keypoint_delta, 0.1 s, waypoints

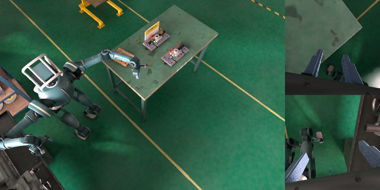R -713 1402 268, 0 100 0, -48 0 -88, 110. L -37 1455 920, 11 99 -2, -19 0 -98, 42. Base. Camera 1668, 0 90 44, 100 0 0

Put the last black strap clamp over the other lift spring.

R500500500 L500500500499499500500500499 B397564422
